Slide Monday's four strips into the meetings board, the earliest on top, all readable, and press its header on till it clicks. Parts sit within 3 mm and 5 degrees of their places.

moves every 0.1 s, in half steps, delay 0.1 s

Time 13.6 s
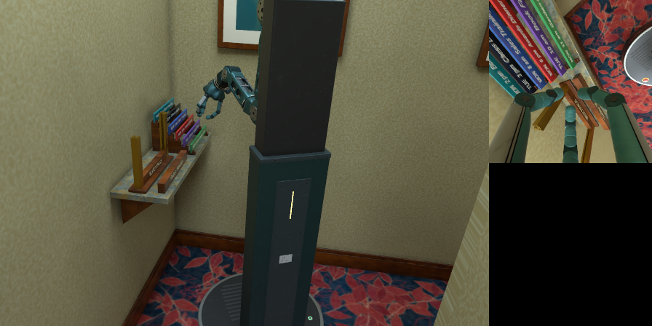C525 R462638661458591506533521408028t500478653i519511652m481511652e524609588

R487500489 B500500487
R485500490500496500500 B500500486
R484500489500496500500 B500500485
R483500487500494500500 B500500484
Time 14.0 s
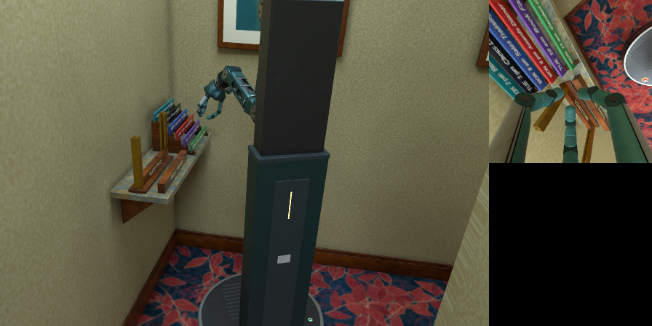C525 R463638662459591506532521408028t500478653i519511652m481511652e525609588

R480500484500494500500 B500500482
R477498484500494500500 B500500481
R477498484498494501500 B500500480
R475500481498492501500 B500500480
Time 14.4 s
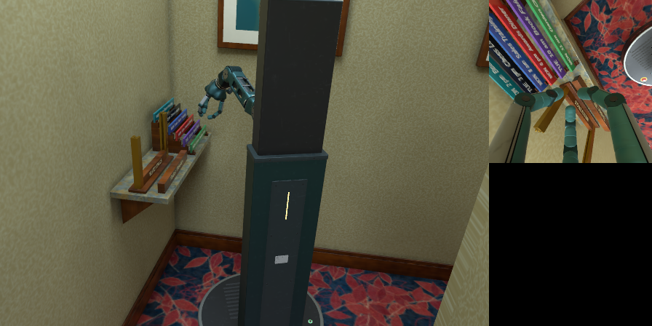C525 R464638663459591507531521407028t500478653i519511652m481511652e526609589

R473502480500492500500 B500500479
R472500479500492500500 B500500478
R473500481500492500500 B500500477
R471500480500490500500 B500500476
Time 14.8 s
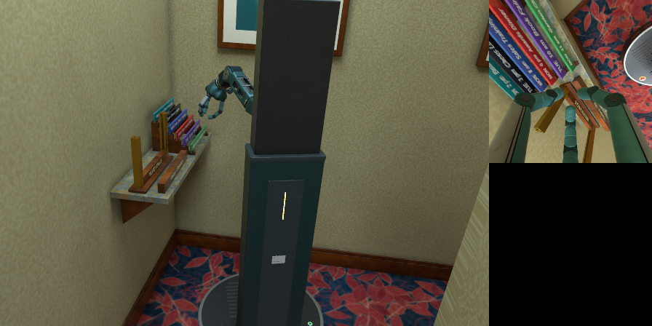C525 R464638663459591507530521407028t500478653i519511652m481511652e527609589

R469500478500490500500 B500500476
R468500477500490500500 B500500475
R466500477498490501500 B500500475
R467500476500490503500 B500500474
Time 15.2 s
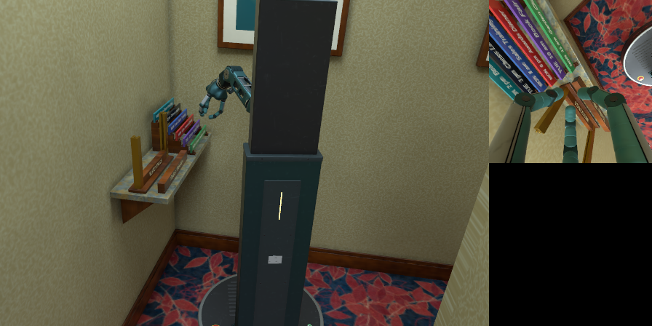C525 R465638663459591507530521407028t500478653i519511652m481511652e528609590

R465500475501490501500 B500500474
R466500474500490500500 B500500473
R466500475500490500500 B500500474
R465500475500490500500 B500500474
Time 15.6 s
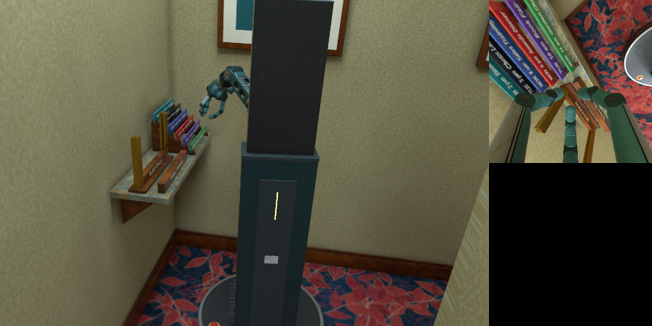C525 R465638663458591507530521407028t500478653i519511652m481511652e529609590

R462500473500490500500 B500500474
R463498475500490500500 B500500473
R464498475499490502500 B500500473
R465500474499490502500 B500500474
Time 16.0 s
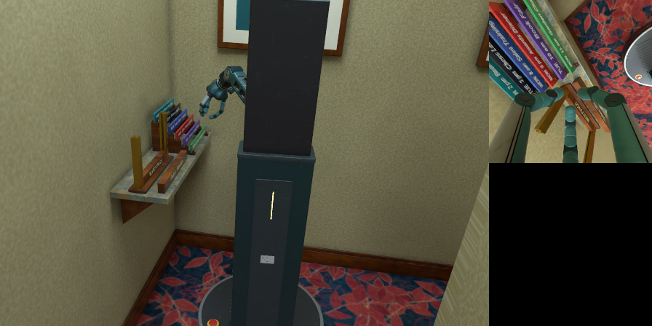C525 R465638664459591508529521407028t500478653i519511652m481511652e530609591

R464500474500488500500 B500500475
R464500475500488500500 B500500475
R464500474500490500500 B500500475
R467500474500490500500 B500500475
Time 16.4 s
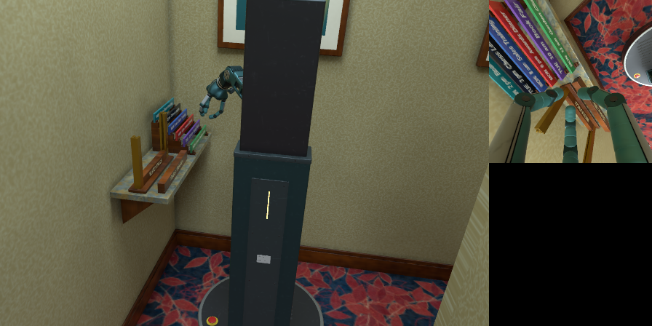C525 R465638663459591507530521407028t500478653i519511652m481511652e530609591

R468500476500490500500 B500500476
R467500477499490502500 B500500477
R467500477499490502500 B500500479
R467500478500490500500 B500500479
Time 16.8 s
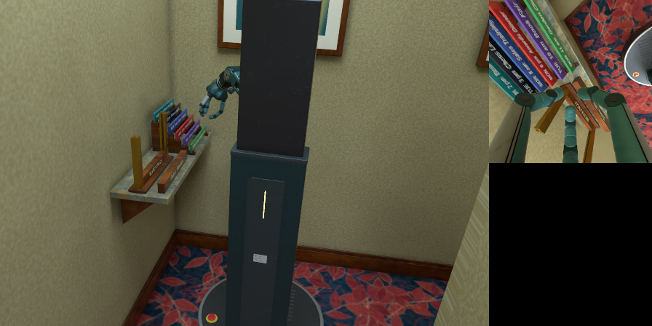C525 R465638663458591507530521407028t500478653i519511652m481511652e531609591

R468500479500492500500 B500500480
R471498479500492500500 B500500480
R472498480500492500500 B500500482
R474500482500492500500 B500500483
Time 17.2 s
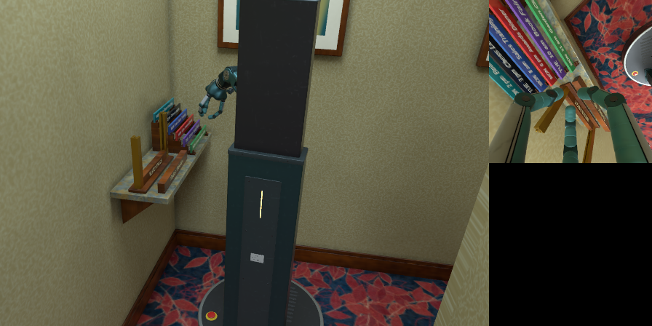C525 R464638663459591507531521407028t500478653i519511652m481511652e531609592

R475500483499492502500 B500500484
R478500482499492502500 B500500485
R477500482500494500500 B500500486
R479500484500494500500 B500500488
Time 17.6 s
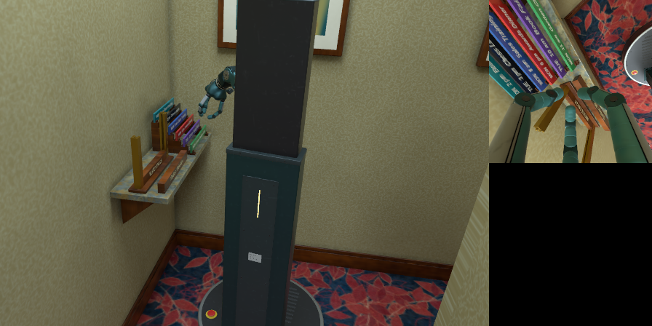C525 R463638662458591507532521407028t500478653i519511652m481511652e532609592

R480500486500494500500 B500500489
R483500488500494500500 B500500491
R485500489500496500500 B500500492
R487500490500496500500 B500500493
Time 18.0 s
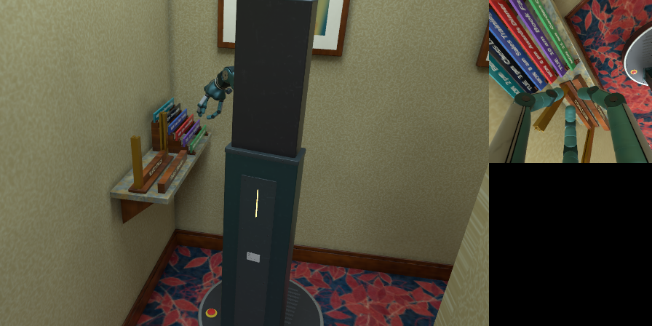C525 R462638662458591506532521408028t500478653i519511652m481511652e532609592

R489500491 B500500494
R492500494500498500500 B500500496
R492500494500498500500
R493500495
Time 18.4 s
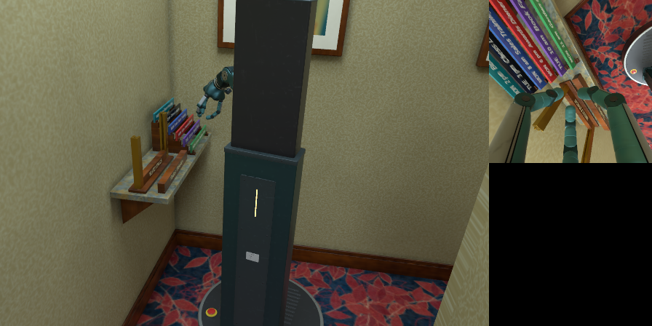C525 R462638661458591506533521408028t500478653i519511652m481511652e532609592

R493498495500498500500
R496498494 B502500500
R495498491 B503500500
R497502492 B505500500
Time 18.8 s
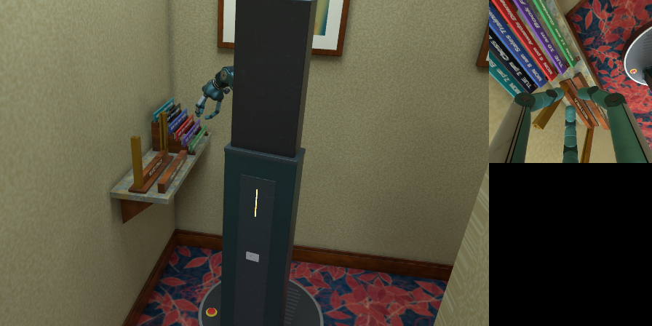C525 R461638660458591506534521408028t500478653i519511652m481511652e532609593

R497502490 B506500500
R496500488 B507500500
R495500485 B508500500
R494500483 B509500500
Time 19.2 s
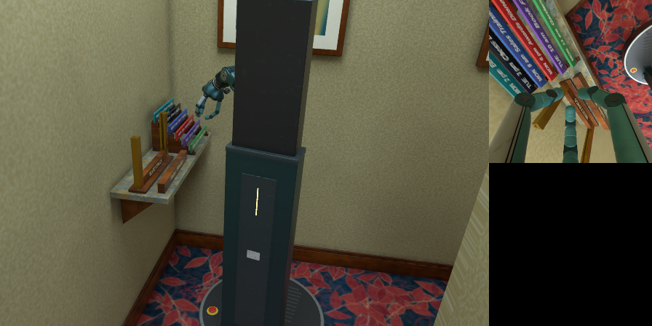C525 R461638660458591506534521408028t500478653i519511652m481511652e533609594

R493500480 B511500500
R493500480 B512500500
R492500477 B513500500
R492500477 B513500500
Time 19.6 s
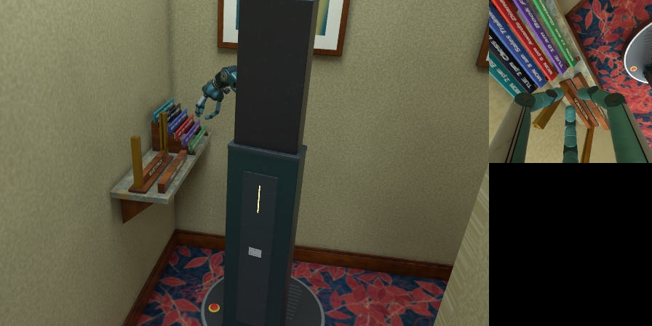C525 R461638660458591506534521408028t500478653i519511652m481511652e536609597

R491500475 B514500500
R490500472 B515500500
R491500470 B516500500
R490500472 B516500500
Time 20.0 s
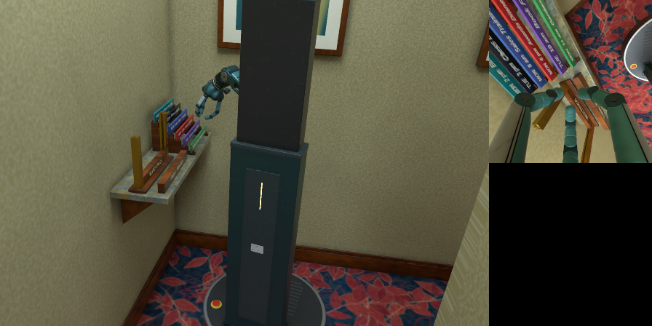C525 R461638660458591506534521408028t500478653i519511652m481511652e539609600

R491500470 B517500500
R489500469 B518500501
R489500468 B518500501
R488500467 B518500500
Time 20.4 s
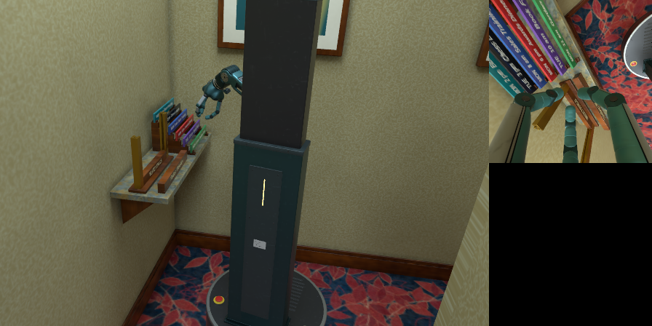C525 R461638661458591506534521408028t500478653i519511652m481511652e542610605

R488500467 B518500500
R488500467 B518500500
R489500468 B518500500
R489500468 B518500500
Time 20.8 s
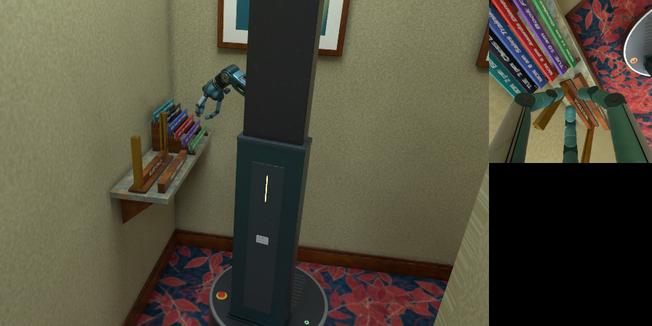C525 R461638661458591506534521408028t500478653i519511652m481511652e546610611

R489500469 B518500500
R489500469 B517500500
R489500469 B517500500
R489500469 B516500500
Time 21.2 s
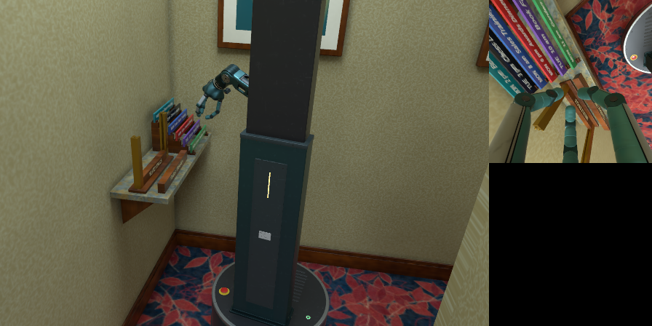C525 R461638661458591506534521408028t500478653i519511652m481511652e549610616

R491500470 B516500500
R492500473 B515500500
R491500475 B514500500
R490500477 B513500500
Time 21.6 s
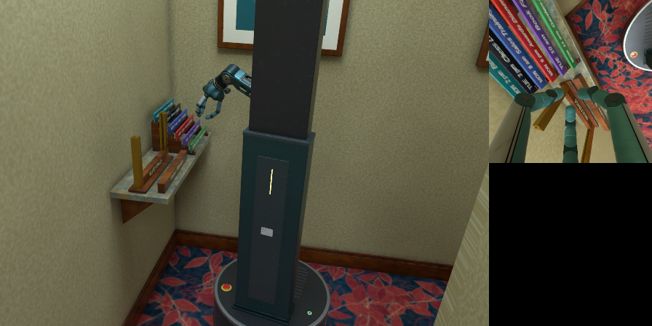C525 R461638662458591506534521408028t500478653i519511652m481511652e551610622

R492500477 B512500500
R492500477 B512500500
R492500482 B511500500
R493500484 B509500500
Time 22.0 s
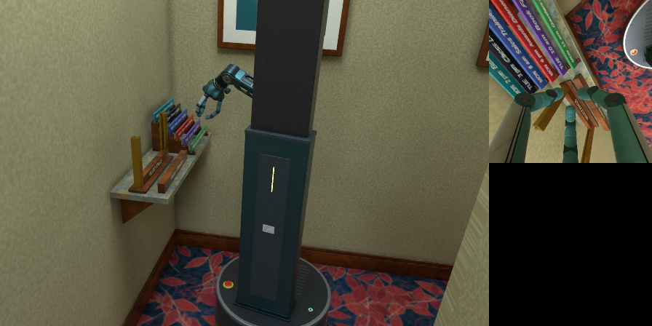C525 R461638662458591506534521408028t500478653i519511652m481511652e552610626

R495500487 B508500501
R496500488 B507500501
R496500488 B506500500
B504500500
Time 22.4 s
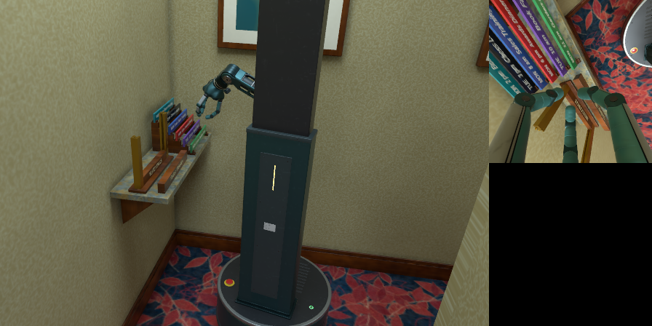C525 R461638662458591506534521408028t500478653i519511652m481511652e553610629

R498500495
B501500500
R497498492
R498498488 B500500501
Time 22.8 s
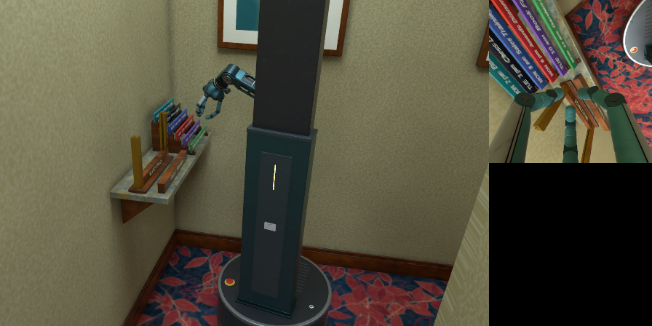C525 R461638662458591506534521408028t500478653i519511652m481511652e553610629

R499500491 B500500502
B500500503
R501500503 B500500504
R501500503500502500500 B500500506
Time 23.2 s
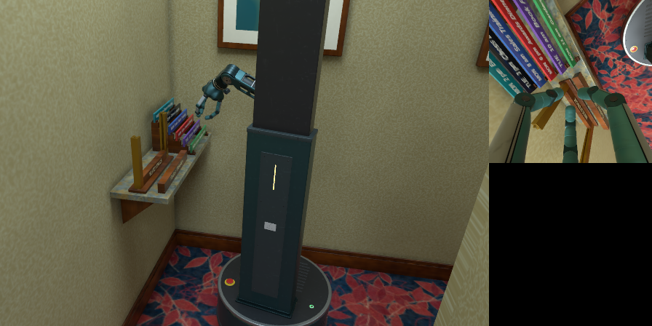C525 R461638660458591505534521409028t500478653i519511652m481511652e553610629

R502500505 B500500507
R502500505500502500500 B500500508
R505500509500502500500 B500500509
R505500509500504500500 B500500510
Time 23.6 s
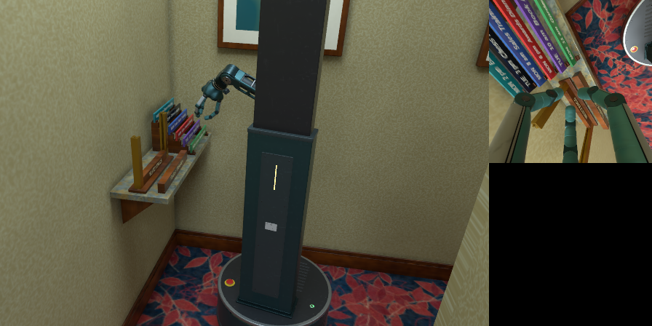C525 R460638659458591505535521409028t500478653i519511652m481511652e552610629

R507500510 B500500511
R508500512500504500500 B500500512
R508500512500504500500 B500500513
R508500515500504500500 B500500514
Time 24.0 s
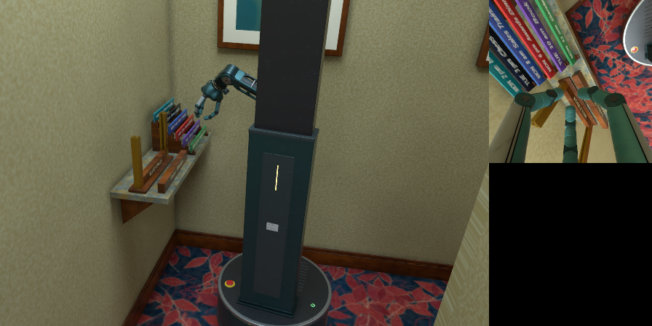C525 R460638659458591505536521409028t500478653i519511652m481511652e552610629

R508500515500504500500 B500500514
R509500518500506500500 B500500515
R509500518500506500500 B500500516
R510500519500506500500 B500500518
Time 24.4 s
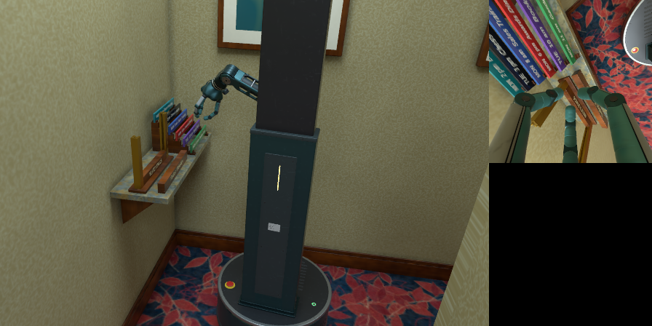C525 R459638658458591504536521409028t500478653i519511652m481511652e552610630

R512500520500506500500 B500500519
R512500520500508500500 B500500519
R513500521500508500500 B500500520
R515500523500508500500 B500500520
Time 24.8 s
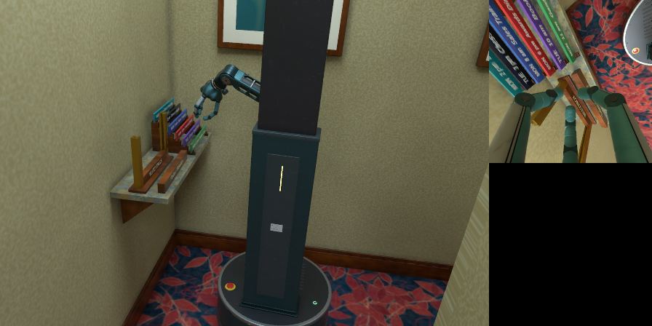C525 R459638657458591504536521409028t500478653i519511652m481511652e552610630

R513500524500508500500 B500500521
R513498525500508500500 B500500522
R514498526500508500500 B500500523
R514500526500508500500 B500500523
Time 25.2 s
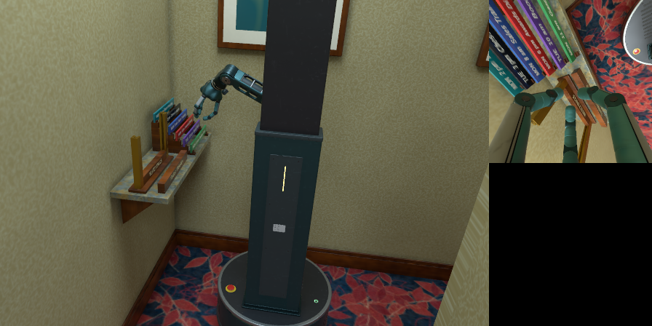C525 R459638657458591503537521409028t500478653i519511652m481511652e552610630

R515500528501508498500 B500500523
R516500529503510500500 B500500524
R516500529502510501500 B500500525
R515500529500510500500 B500500526
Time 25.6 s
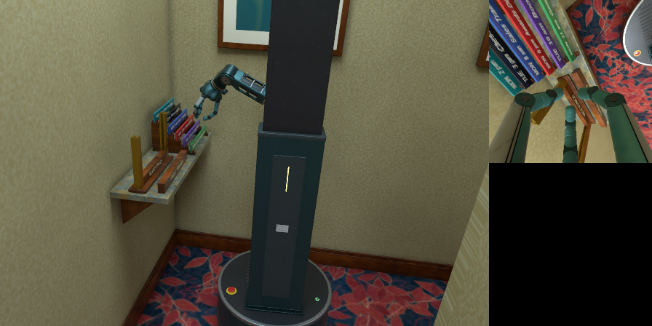C525 R459638657458591504537521410028t500478653i519511652m481511652e552610629

R517500529500510500500 B500500526
R518500531500510500500 B500500526
R518500531500510500500 B500500526
R516500533500510500500 B500500526
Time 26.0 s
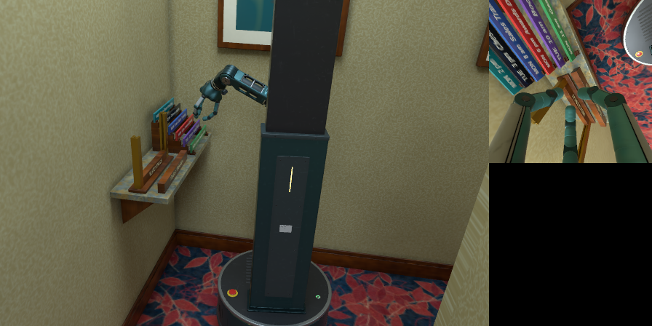C525 R459638656458591503538521410028t500478653i519511652m481511652e552610629

R517500532501510499500 B500500526
R517500534501510499500 B500500527
R518500533500510500500 B500500527
R518500533500512500500 B500500527
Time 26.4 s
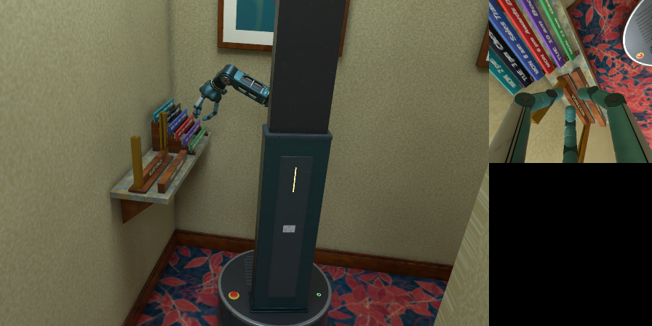C525 R458638656458591503539521410028t500478653i519511652m481511652e552610629

R518500532500512500500 B500500526
R518500532500510500500 B500500527
R519500534500510500500 B500500527
R518500534500512500500 B500500527
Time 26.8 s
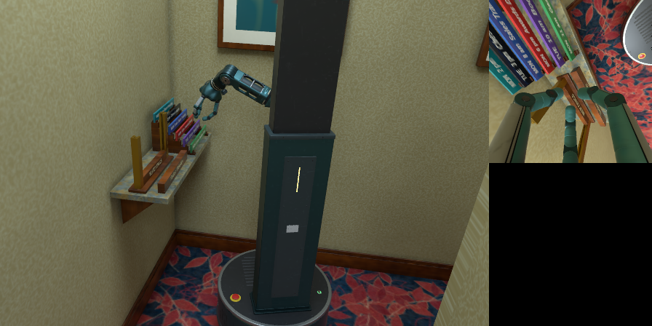C525 R458638656458591503539521410028t500478653i519511652m481511652e552610629

R518500532500512500500 B500500526
R517500532502510499500 B500500526
R519500533502510499500 B500500526
R517500532500510500500 B500500526
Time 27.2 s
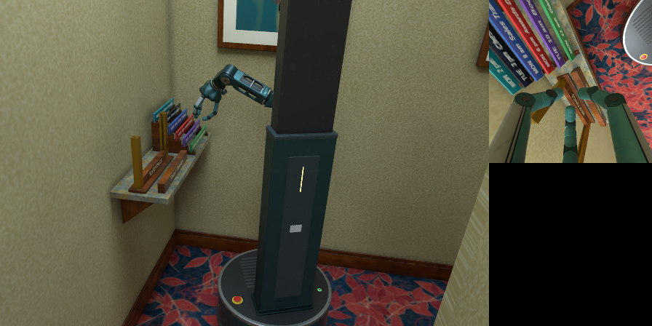C525 R458638656458591503538521410028t500478653i519511652m481511652e551610628

R517500532500510500500 B500500525
R516500532501510502500 B500500525
R517500532501510502500 B500500524
R517500532500510500500 B500500524
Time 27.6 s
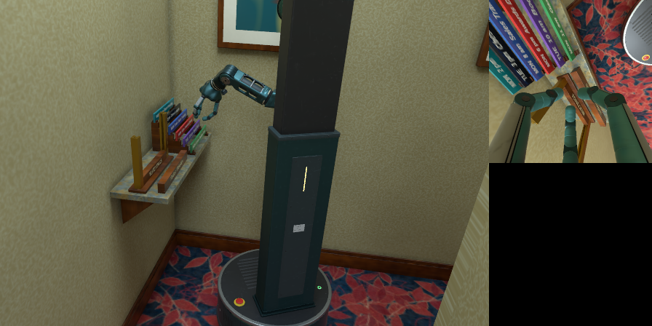C525 R458638656457590503538521410028t500478653i519511652m481511652e552610627

R517500530502510499500 B500500523
R516500530502510499500 B500500523
R515500528500510500500 B500500522
R515500529500510500500 B500500522
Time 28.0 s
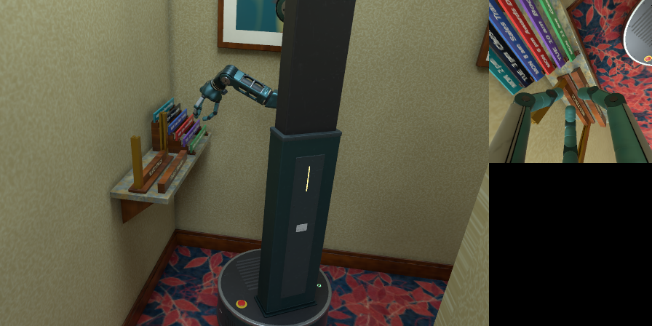C525 R459638656458591503538521410028t500478653i519511652m481511652e552609626

R516500528500510500500 B500500521
R515500528500508500500 B500500521
R514498527500508500500 B500500520
R513500525502508499500 B500500519
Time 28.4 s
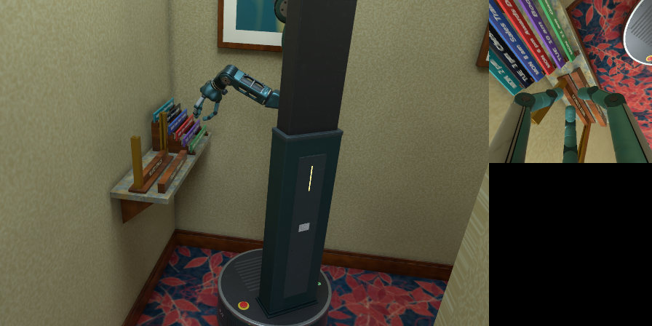C525 R459638656458591503538521410028t500478653i519511652m481511652e551609626

R513500525502508499500 B500500517
R512500525500508500500 B500500517
R513500523500508500500 B500500516
R512500521500508500500 B500500515
